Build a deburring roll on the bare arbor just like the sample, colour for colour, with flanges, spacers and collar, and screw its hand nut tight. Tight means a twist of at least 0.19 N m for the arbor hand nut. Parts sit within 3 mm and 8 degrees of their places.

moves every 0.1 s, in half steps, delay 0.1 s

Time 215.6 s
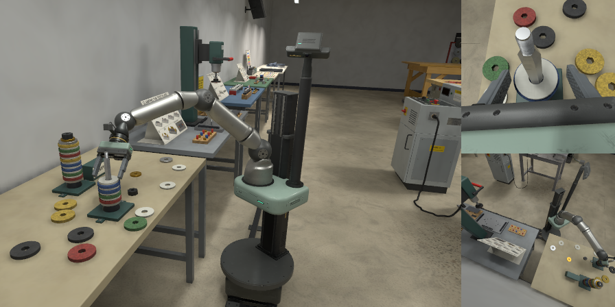C519 R392617509490568427401500513083e469563607

R435498563491510501500
R423512556489512502500
R413526531488514504500e455554517
R413538498486514503500
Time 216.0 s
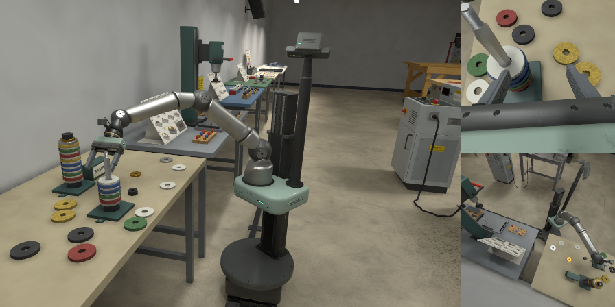C519 R379616522485563424402500520083e464566613

R425546462486514503500
R442548434487516506500
R459550418487516506500
R470552417490514505500
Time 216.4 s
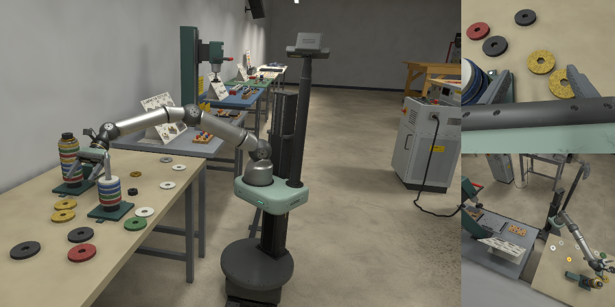C519 R362625515475555420405500530083e455583607

R482552435492510503500
R493546457494506504500
R498528478
hold
